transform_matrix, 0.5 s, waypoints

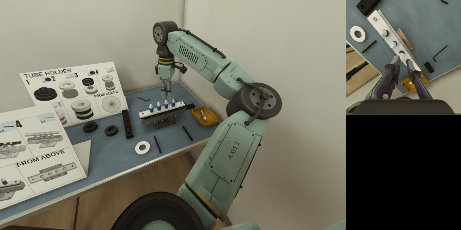R 711 -134 184, -1 0 -100, 87 -49 -1, 18. Base. Head -16 43. Camera 236 -23 494, 70 -20 -68, -28 -96 0
matrix: 0.490 0.872 -0.006 0.711 0.872 -0.490 0.003 -0.134 0.000 -0.007 -1.000 0.184; gripper: 0.018
base: 0.000 0.000 0.000
head: -0.281 0.749

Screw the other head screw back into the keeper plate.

matrix: -0.571 0.821 -0.002 0.719 0.821 0.571 0.001 -0.191 0.002 -0.001 -1.000 0.181
